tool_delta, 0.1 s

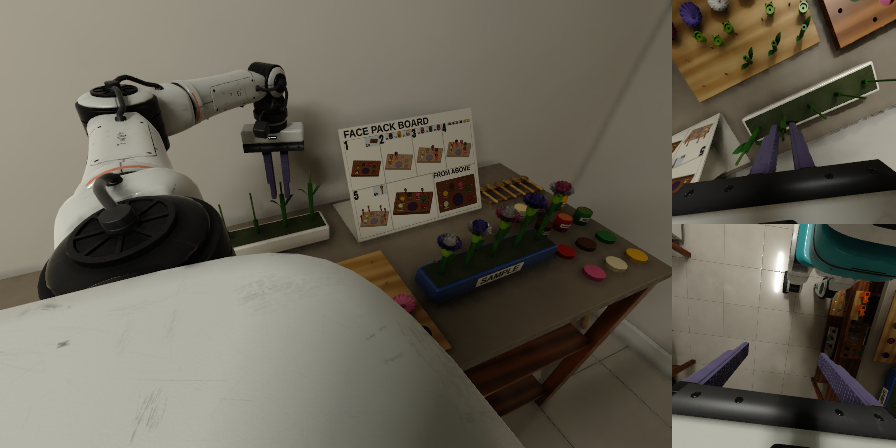R 305 230 -149, 0 100 0, -36 0 93, 128. L -135 441 670, 0 100 0, -100 0 -9, 20. Base. Head 69 39. Camera 602, 0 63 78, 100 0 0

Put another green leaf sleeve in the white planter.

R500500500 L500500500500500500505 B500500500
